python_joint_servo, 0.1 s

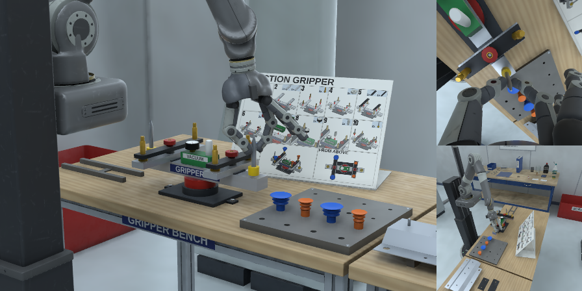R joints 4 29 -22 128 22 21 -14, 470 -186 157, 12 -9 -99, 77 -62 15, 6, tips 0 -16 176, 30 113 166, 0 13 177, -30 112 167. Torso joints 940. Base. Camera -924 -1084 555, 79 57 -24, 58 -81 -1
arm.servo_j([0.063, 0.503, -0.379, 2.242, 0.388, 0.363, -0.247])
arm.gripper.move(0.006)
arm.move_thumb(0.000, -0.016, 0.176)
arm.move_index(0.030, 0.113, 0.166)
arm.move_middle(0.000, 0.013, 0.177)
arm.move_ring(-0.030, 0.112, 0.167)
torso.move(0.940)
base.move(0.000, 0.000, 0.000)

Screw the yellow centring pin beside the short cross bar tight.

arm.servo_j([-0.150, 0.561, -0.577, 2.216, 0.441, 0.435, 0.107])
arm.gripper.move(0.000)
arm.move_thumb(0.000, -0.002, 0.170)
arm.move_index(0.030, 0.105, 0.171)
arm.move_middle(0.000, -0.007, 0.168)
arm.move_ring(-0.030, 0.104, 0.172)
